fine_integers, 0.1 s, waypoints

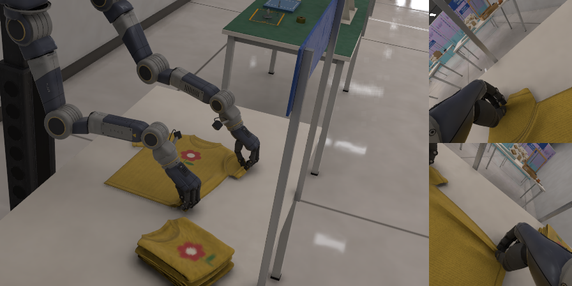R 615 -175 14, 0 0 -100, 100 0 0, 0, tips 15 42 122, 16 57 125, 5 55 124, -12 52 122, -27 54 109. L 694 124 15, 0 0 -100, -100 0 0, 0, tips 17 -45 121, 23 -57 125, 4 -53 123, -12 -52 122, -28 -54 109. Base. Camera 1145 -1489 1051, -29 82 -50, 91 39 11
61453,-17540,1441,22203,22216,2,0,1454,4249,12175,1644,5709,12455,457,5520,12403,-1237,5228,12173,-2739,5414,10888,69385,12405,1516,-22211,22199,-56,0,1725,-4471,12113,2344,-5701,12464,406,-5283,12306,-1242,-5243,12178,-2795,-5438,10920,0,0,0

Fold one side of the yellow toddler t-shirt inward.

61446,-17562,1278,22212,22220,-24,0,1966,7242,10478,1981,3704,11550,496,4721,12032,-1238,5195,12172,-2739,5334,10890,69363,12375,1289,-22221,22222,8,0,2035,-7243,10527,1959,-3716,11556,469,-4685,12015,-1241,-5193,12174,-2802,-5396,10918,43,-28,2
